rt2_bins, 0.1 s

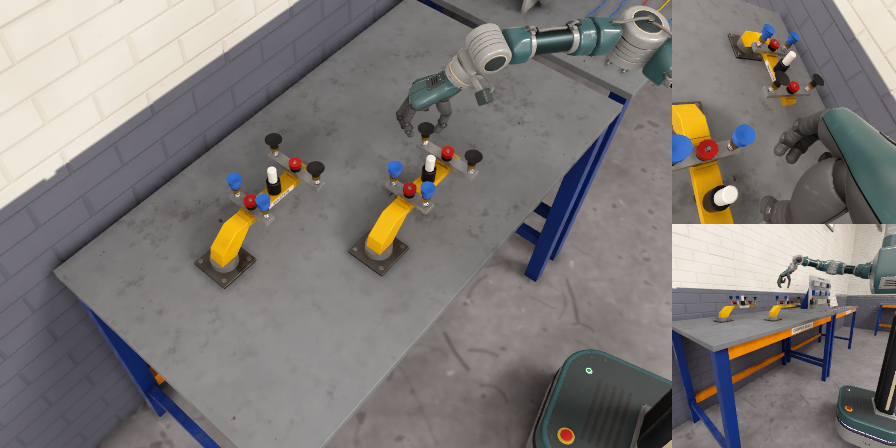R 697 -2 1103, 0 0 -100, 86 50 0, 42, tips 15 18 124, 24 75 125, 6 75 125, -10 41 65, -22 40 58. Base. Camera 373 950 2155, 29 -50 -82, -88 -48 -2

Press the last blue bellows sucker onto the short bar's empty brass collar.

0 121 114 136 128 128 128 143 128 128 128 128 128 128 128 128 128 128 128 128 128 128 128 128 128 128
